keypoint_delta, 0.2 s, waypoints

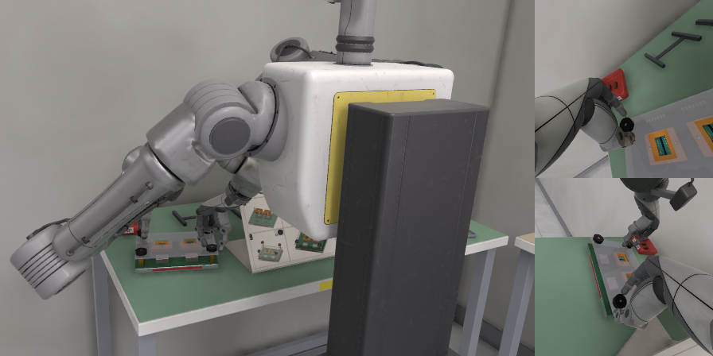R -114 527 1127, 0 100 0, -85 0 53, 17, tips 15 28 134, 17 74 135, 7 47 79, -11 43 71. L -303 527 1202, 0 100 1, 43 0 -90, 20, tips 14 -25 134, 17 -76 135, 7 -47 80, -11 -44 72. Base. Camera 589, 1 30 96, 100 -4 0

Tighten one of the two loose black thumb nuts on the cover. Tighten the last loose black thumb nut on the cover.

R499500500504499497496499501t500497500i500501500m500500501r500500501 L500500499501501496496501504t500500500i500500500m500501500r500500499 B500500500
